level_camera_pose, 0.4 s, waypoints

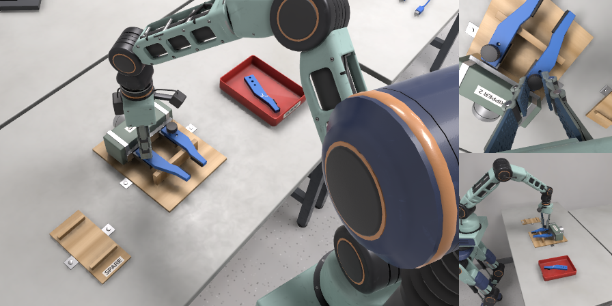R -147 910 684, 0 100 0, 17 0 -99, 24. Base. Camera 1845, 4 81 59, 100 -5 0
R463728421500600500517500401024 B500500500

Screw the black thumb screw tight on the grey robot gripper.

R464728421500600500438500422015
